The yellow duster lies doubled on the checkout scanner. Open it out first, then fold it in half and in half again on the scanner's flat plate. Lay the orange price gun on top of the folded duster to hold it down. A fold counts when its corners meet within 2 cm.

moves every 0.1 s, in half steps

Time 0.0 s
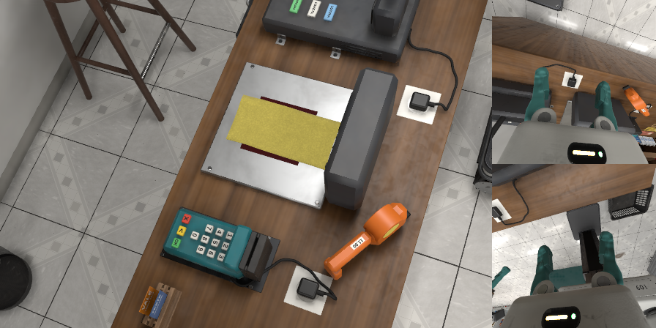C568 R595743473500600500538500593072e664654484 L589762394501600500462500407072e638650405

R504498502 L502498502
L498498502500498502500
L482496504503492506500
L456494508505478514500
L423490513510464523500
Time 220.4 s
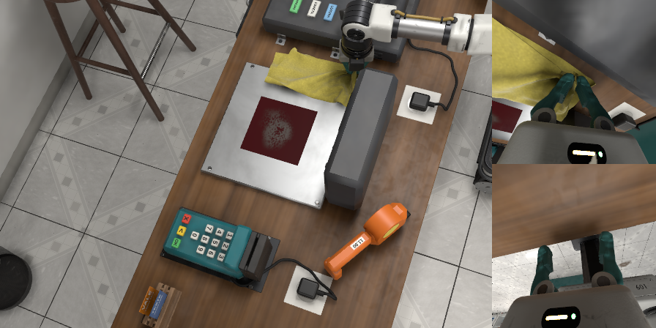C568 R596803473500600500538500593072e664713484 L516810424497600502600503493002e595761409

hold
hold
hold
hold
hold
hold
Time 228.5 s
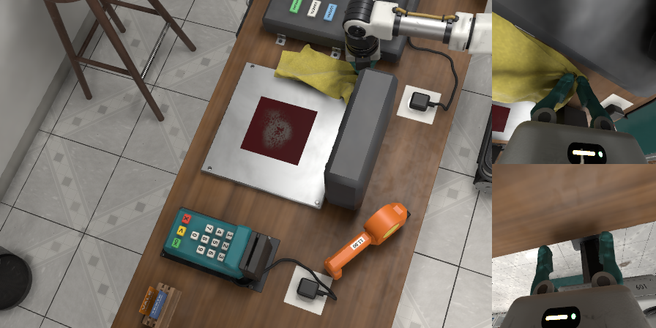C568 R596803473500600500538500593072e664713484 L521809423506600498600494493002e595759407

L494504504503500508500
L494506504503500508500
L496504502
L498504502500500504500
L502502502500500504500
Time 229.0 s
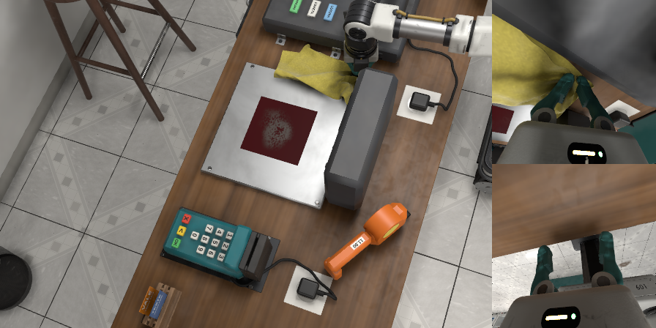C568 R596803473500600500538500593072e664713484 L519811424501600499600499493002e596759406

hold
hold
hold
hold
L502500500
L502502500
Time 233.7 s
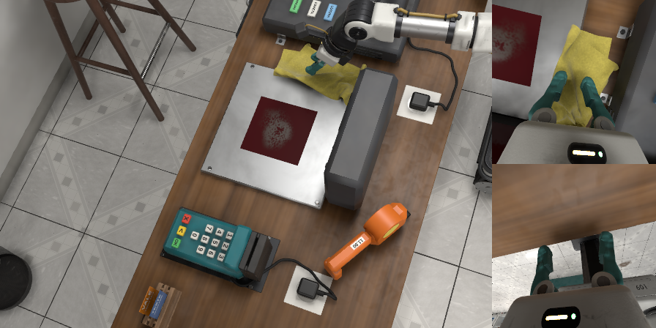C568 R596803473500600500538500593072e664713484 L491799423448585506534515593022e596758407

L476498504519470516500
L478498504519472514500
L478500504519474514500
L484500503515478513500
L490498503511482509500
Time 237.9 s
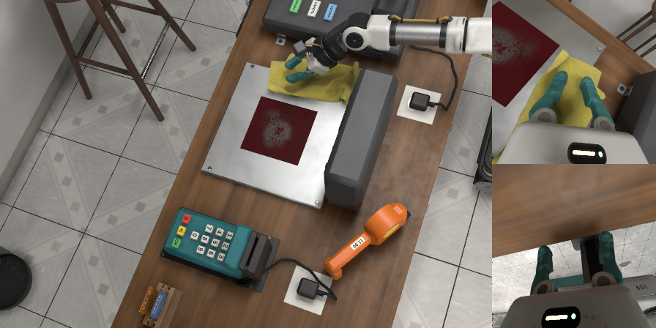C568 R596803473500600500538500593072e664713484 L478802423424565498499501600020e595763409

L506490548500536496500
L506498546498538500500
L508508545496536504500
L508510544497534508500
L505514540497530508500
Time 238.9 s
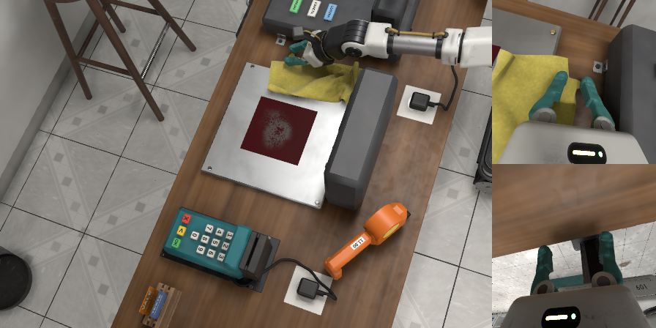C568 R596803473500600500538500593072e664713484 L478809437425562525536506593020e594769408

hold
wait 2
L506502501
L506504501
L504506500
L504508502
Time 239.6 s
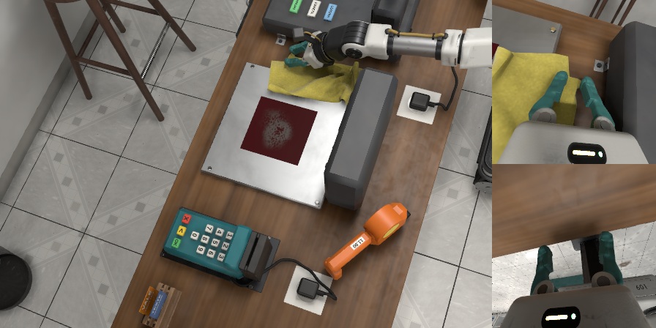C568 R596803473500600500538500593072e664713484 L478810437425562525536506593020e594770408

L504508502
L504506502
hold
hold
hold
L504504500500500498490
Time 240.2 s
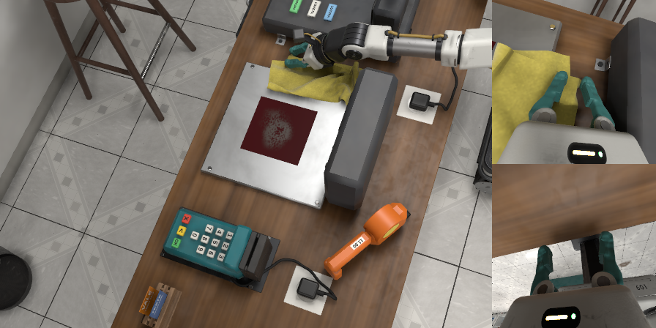C568 R596803473500600500538500593072e664713484 L478811437425562525536506593020e594771408

L504504498
hold
L502504496
hold
L504502500
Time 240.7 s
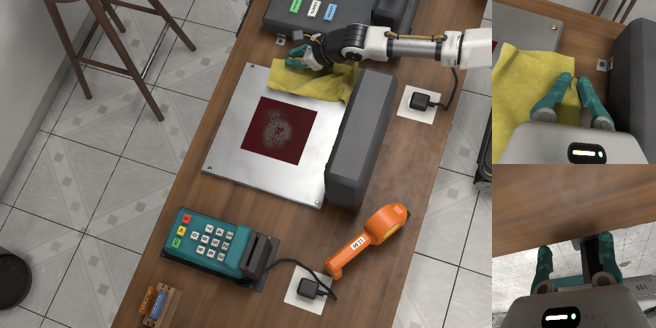C568 R596803473500600500538500593072e664713484 L478811436425562525536506593010e594772409

hold
hold
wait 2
L504502500500500500495
L504502498500500500495
L502502496500500500495
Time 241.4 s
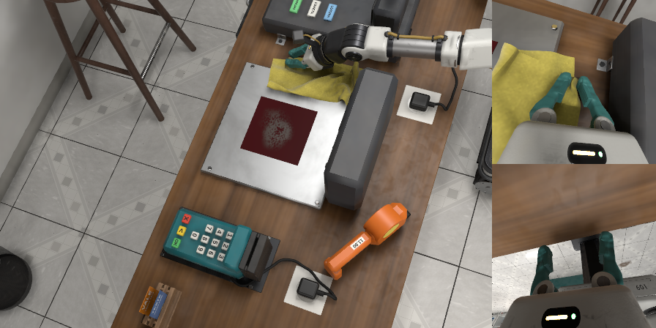C568 R596803473500600500538500593072e664713484 L478811436425562525536506593010e594771409

L502502496
hold
hold
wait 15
L504496502
L504490502502498500500
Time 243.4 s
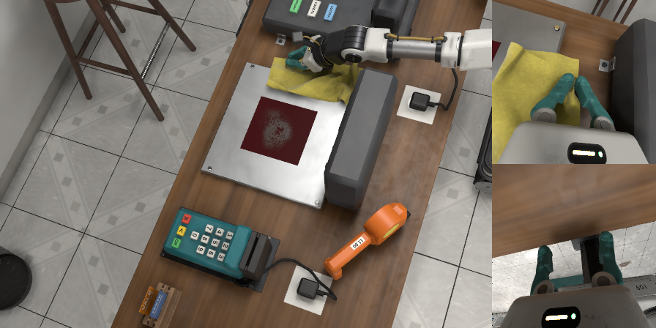C568 R596803473500600500538500593072e664713484 L478811435425562525536505593002e594772409

L502482500504496500500
L502476500506496499500
L502476500506496499500
L502476500504496502500
L502480500504496502500
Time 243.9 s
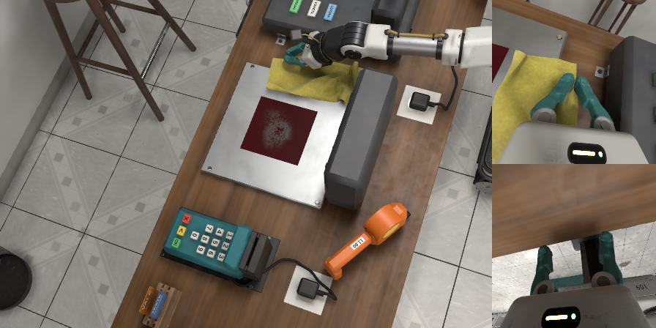C568 R596803473500600500538500593072e664713484 L477806435424561525532501595002e594770409

L504482500
hold
hold
hold
hold
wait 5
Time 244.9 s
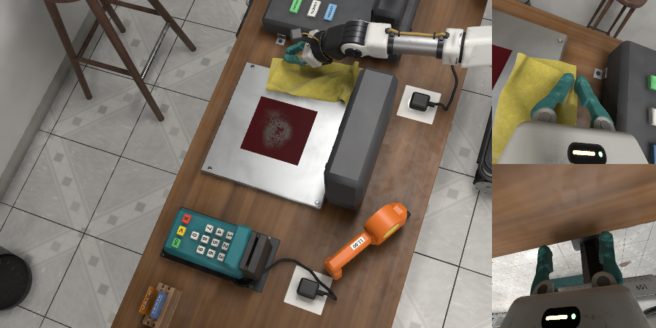C568 R596803473500600500538500593072e664713484 L477805435424560525531501595002e594769408

hold
hold
hold
hold
hold
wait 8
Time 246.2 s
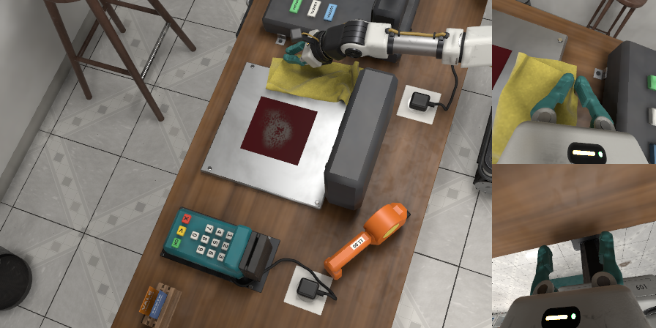C568 R596803473500600500538500593072e664713484 L477805435424560525531501595002e594769408

hold
hold
hold
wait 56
L498484496502496504500
L491470493503494510500
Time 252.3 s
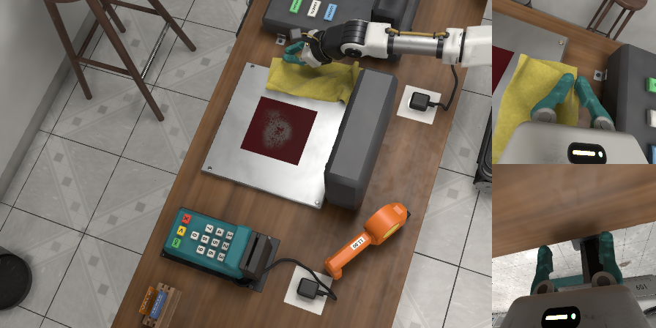C568 R596803473500600500538500593072e664713484 L476803434423559524530500595002e594769409

L487456487503490514500
L482448481504486518500
L482446475506482520500
L482446473504478520500
L485450467504476518500
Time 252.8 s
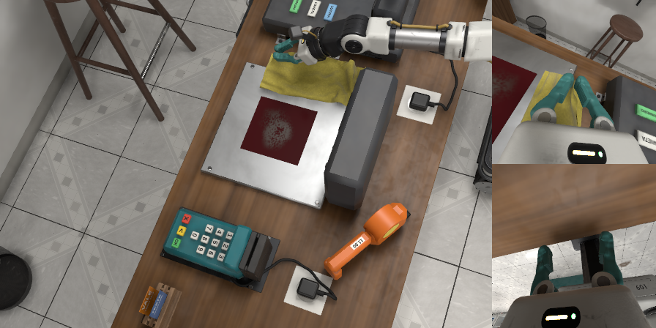C568 R596803473500600500538500593072e664713484 L471791428412546514516500599002e594765409

L487452467502476518500
L490456459500474518500
L492458458499472516500
L496468458499474514500
L501480460499474512500
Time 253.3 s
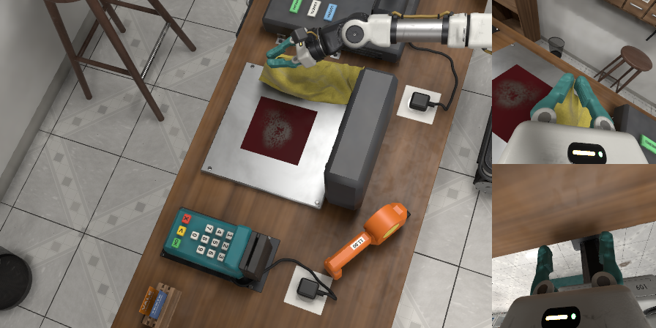C568 R596803473500600500538500593072e664713484 L468782418406534494494501600002e595762411

L503494462499476510500
L503504466499478508500e502512520
L504510476499484506500e500516518
L505506484499488506500
L507506489500492504500
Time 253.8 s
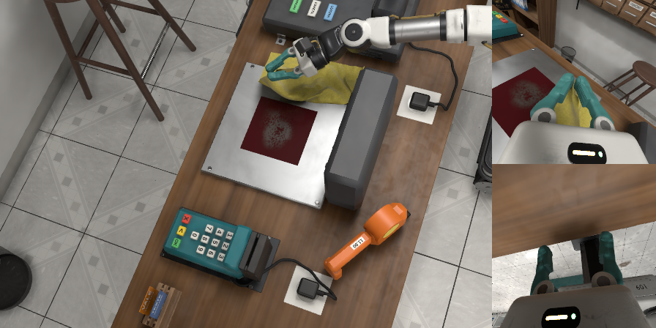C568 R596803473500600500538500593072e664713484 L468784411406528480479500598002e595763414

hold
hold
hold
hold
hold
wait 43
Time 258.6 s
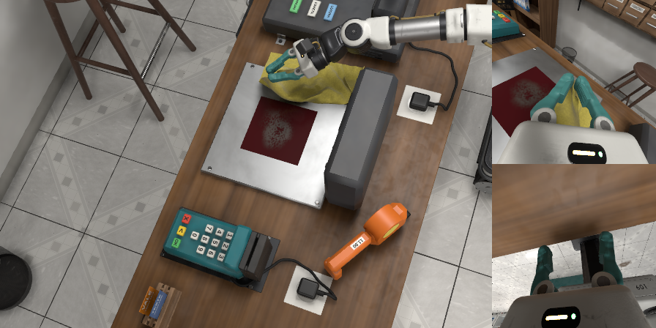C568 R596803473500600500538500593072e664713484 L468784410406528479478500598002e595763414

hold
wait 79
L504498504
L503500516500508498500
L501506530500516498500
L501510540500520500500
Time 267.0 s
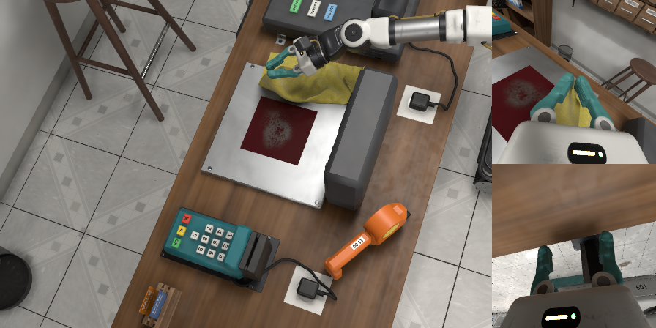C568 R596803473500600500538500593072e664713484 L467785414405528486485500599002e595764414

L500516546500522502500
L502518548500524500500
L506522546500522500500
L507520540500518498500
L509518531500516498500
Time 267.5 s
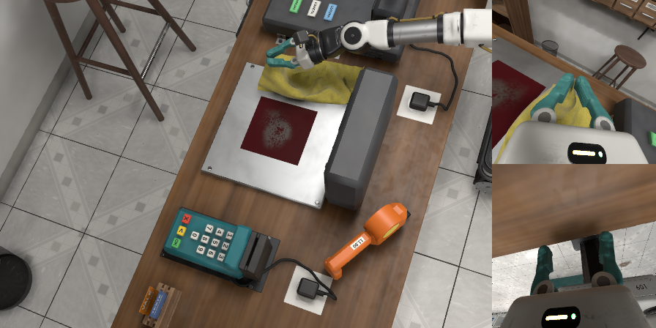C568 R596803473500600500538500593072e664713484 L467791425404529502503500600002e594766415

L508508517
hold
hold
hold
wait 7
Re495504514
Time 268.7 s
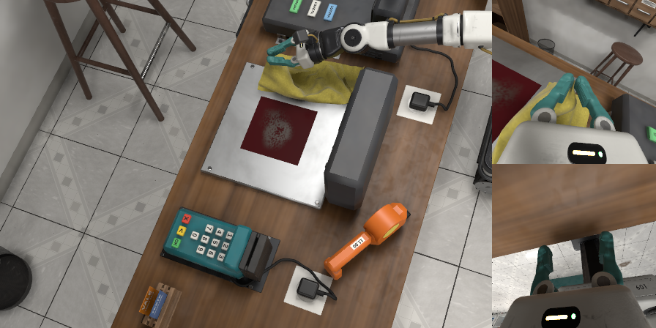C568 R596803473500600500538500593072e664713484 L467791427404529505505500600002e594766414

Re496504522
L504498502
hold
R504500500
R504500500500500502500
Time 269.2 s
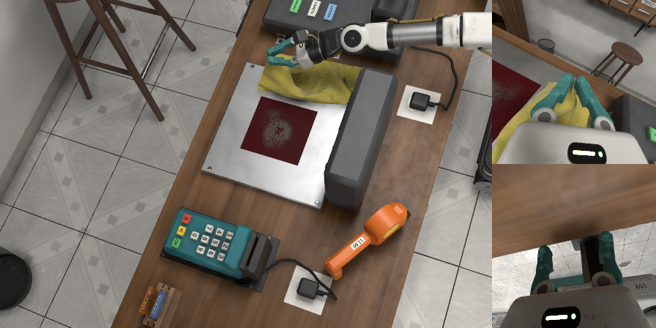C568 R596803473500600500538500593072e664714487 L467792427404529505505500600002e594767414

R502500502
hold
hold
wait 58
Re499506506 Le500502498
R504504500e499512506 L506496499e500504498
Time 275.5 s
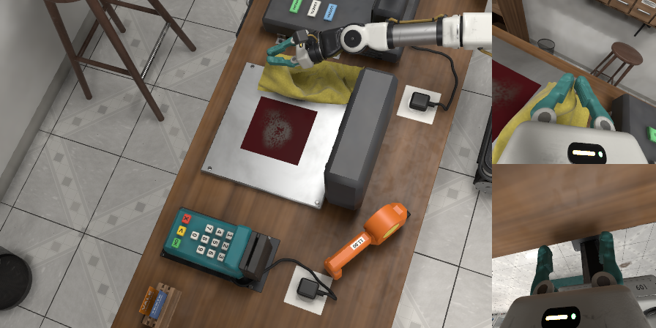C568 R596803473500600500538500593072e664714487 L467792427404529505505500600002e594767414

R502514502e498520502 Le502510496
R502522502e498526500 L506496501e502516496
R502526502e498530500 Le502520496
R502526502e498530500 Le502520498
R504518500e498522500 L506498501
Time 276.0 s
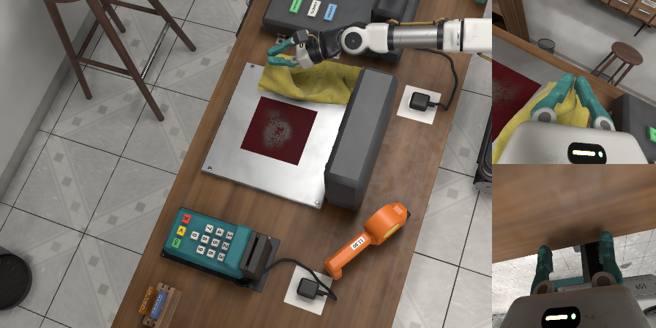C568 R596809473500600500538500593072e664720487 L467791427404529505505500600002e595770413

R504508500
hold
hold
hold
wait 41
L505502508500504502500
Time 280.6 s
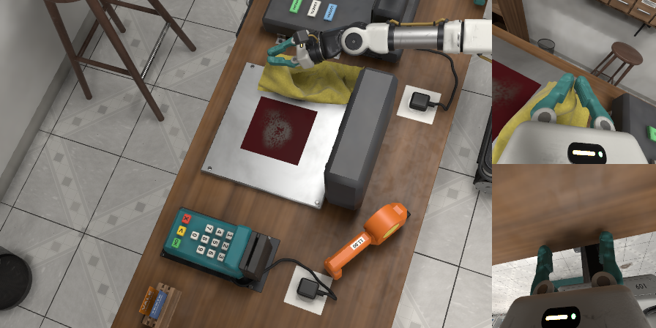C568 R596810473500600500538500593072e664721487 L467792427404529505505500600002e595771413

L503508516500508502500
L504518524500512504500
L504522526501514506500
L504524528501516508500
L506524524503514508500
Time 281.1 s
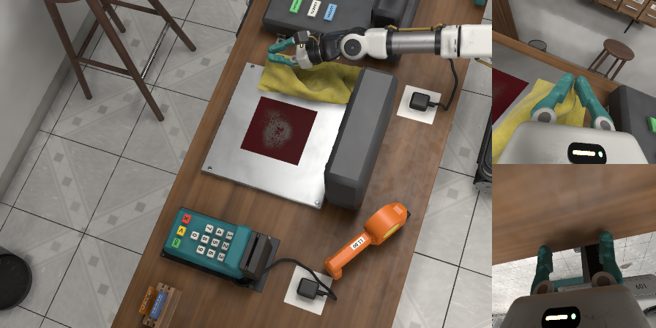C568 R596810473500600500538500593072e664721487 L467797432404525515515500599002e594775413

L506522520503512506500
L508520517501510506500
L507518513500508504500
Re498500500 L507518511500506502500e500524496
L506514505500504502500e500520498
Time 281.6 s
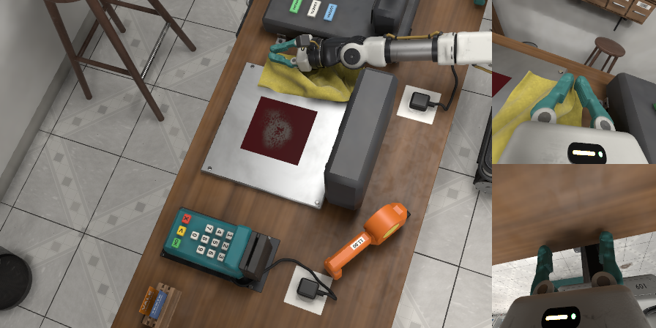C568 R596810473500600500538500593072e664721487 L468802436405521523523500597002e594779413

L506510503500504502500e500518502
L506504503e500510504
R502498502 Le500504502
hold
hold
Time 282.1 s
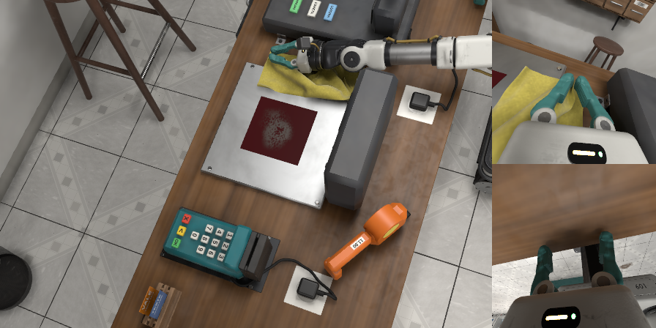C568 R596810473500600500538500593072e664721487 L468804436405521524525500597002e594781413

hold
hold
L504496502
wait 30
L506498501500500500516
hold
L506500501
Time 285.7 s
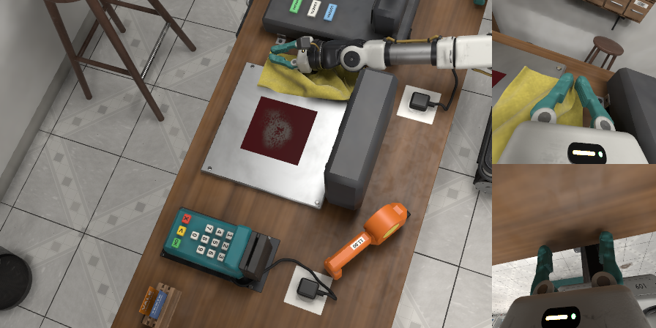C568 R596810473500600500538500593072e664721487 L468804436405521524525500597010e594781413

L506500503
hold
hold
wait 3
R502494500 L506492499
R502480500e496484500 L506478499e500484500
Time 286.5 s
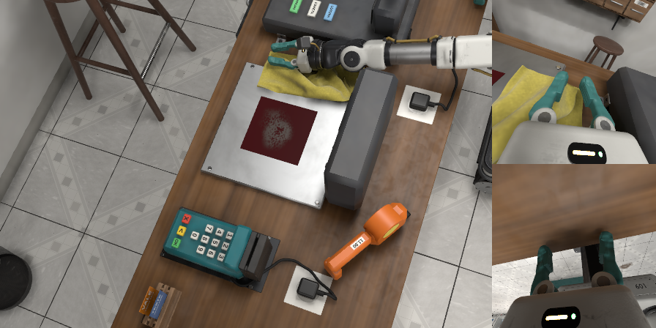C568 R596810473500600500538500593072e665721487 L468805437405521524525500597018e594781413

R502464502e496466500 L506464501e500468500
R502456502e496456500 L506454501e500460502
R504464502e496464498 L506462501e500466500
R502478502e496480500 L506476501
hold
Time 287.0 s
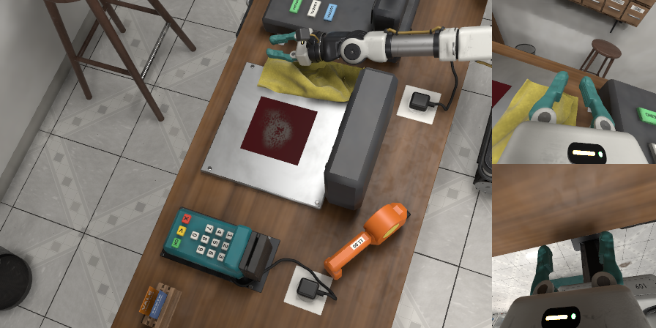C568 R596802473500600500538500593072e664713487 L468796437405521524525500597018e594773413

hold
hold
R504498500
R504498500 L506496499
L506498497500498498500
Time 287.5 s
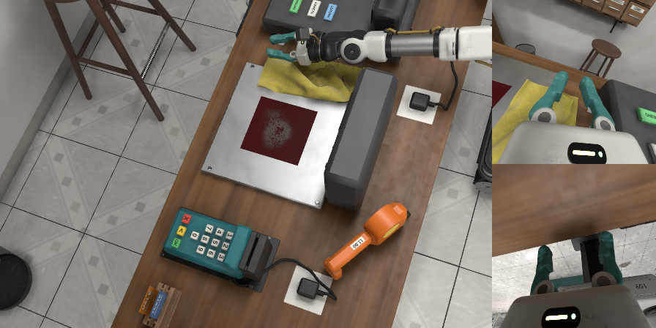C568 R596802473500600500538500593072e664713488 L468796437405521524525500597018e594773413

Re498500500 L510496495497498492500e501488484
L515490493497498484500e499476470
L523484490494498474500
L529480489491498469500
L533482489491498465500
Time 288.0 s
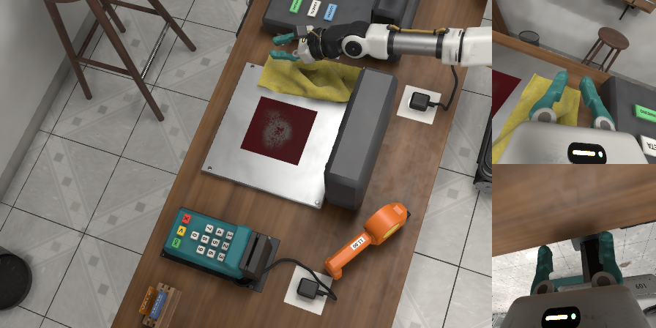C568 R596802473500600500538500593072e664713488 L471795434409537521522500597018e594767407

L535484489493498462500
L541488484493496462500
L547490482493494462500
L550492480493492464500
L550492480493492464500
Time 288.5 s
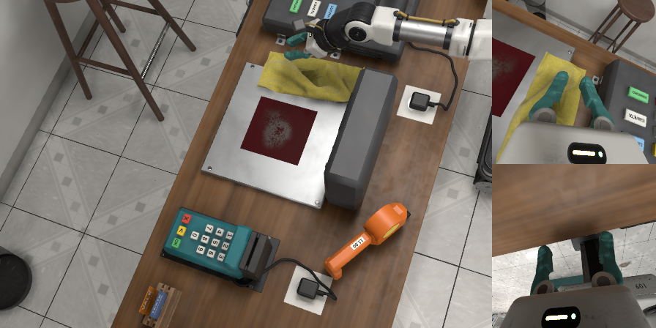C568 R596802473500600500538500593072e664713488 L480792430424564514518500598018e596759404

L552492479493492462500
L551492482491496465500
L549496484487506469500
L545498486484514473500
L543500486482518477500
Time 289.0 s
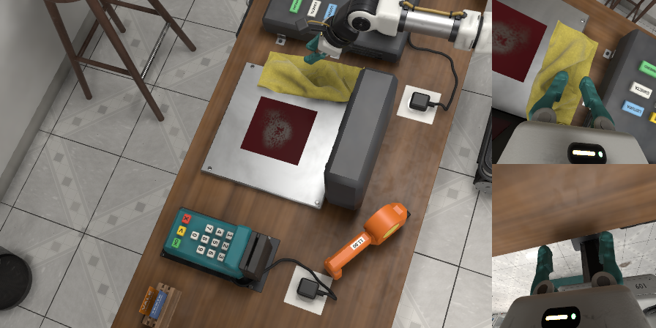C568 R596802473500600500538500593072e664713488 L491791425445583508521504598018e597755404

L543500488480522478500
L541500486478522478500
L539500489480522480500
L533500491485516485500
L525500492489512489500
